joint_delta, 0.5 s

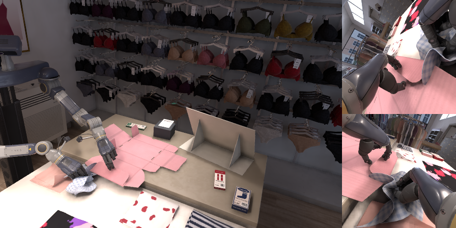R joints 36 59 -81 80 29 -44 64, 654 -88 -9, 26 36 -90, 97 -9 24, 0, tips 22 35 123, 26 51 126, 4 34 117, -10 43 56, -22 42 51. L joints 0 60 -35 51 24 -52 -13, 733 22 25, 34 10 -93, -77 60 -21, 46, tips 15 -19 123, 24 -80 126, 6 -81 125, -10 -40 65, -21 -39 59. Torso joints 516. Base. Camera 1460 -783 820, -40 82 -41, 88 46 7

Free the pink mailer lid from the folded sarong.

R507495513483548541480500t496523490i492483492m500500500r500500500l501499500 L502495500493500508496504t500505501i500501500m500501500r500500500l500500500 B500500500
